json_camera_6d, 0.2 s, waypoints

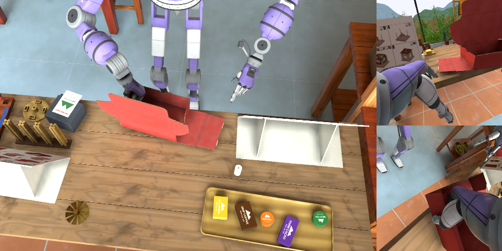R -243 -93 1584, -32 74 59, 92 9 38, 0, tips 21 35 123, 17 54 124, 7 45 63, -10 43 55. L 191 -148 1581, -44 52 73, 11 -77 63, 70, tips 15 12 123, 16 -101 125, 6 -44 75, -10 -40 66. Base. Camera 2142, -2 -48 -88
{"right": {"position": [-0.243, -0.093, 1.584], "rotation": [-0.229, -0.664, 0.712, 0.921, 0.089, 0.380], "gripper": 0.000, "thumb": [0.021, 0.035, 0.123], "index": [0.017, 0.054, 0.124], "middle": [0.007, 0.045, 0.063], "ring": [-0.010, 0.043, 0.055]}, "left": {"position": [0.191, -0.148, 1.581], "rotation": [-0.889, -0.359, -0.284, 0.112, -0.772, 0.625], "gripper": 0.070, "thumb": [0.015, 0.012, 0.123], "index": [0.016, -0.101, 0.125], "middle": [0.006, -0.044, 0.075], "ring": [-0.010, -0.040, 0.066]}, "base": [0.000, 0.000, 0.000]}

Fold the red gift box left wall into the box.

{"right": {"position": [-0.247, -0.093, 1.584], "rotation": [-0.235, -0.664, 0.710, 0.918, 0.087, 0.386], "gripper": 0.000, "thumb": [0.016, 0.065, 0.109], "index": [0.024, 0.021, 0.104], "middle": [0.007, 0.045, 0.063], "ring": [-0.010, 0.043, 0.056]}, "left": {"position": [0.187, -0.148, 1.581], "rotation": [-0.889, -0.358, -0.284, 0.111, -0.772, 0.626], "gripper": 0.070, "thumb": [0.015, 0.013, 0.123], "index": [0.016, -0.106, 0.124], "middle": [0.006, -0.044, 0.074], "ring": [-0.010, -0.040, 0.066]}, "base": [0.000, 0.000, 0.000]}
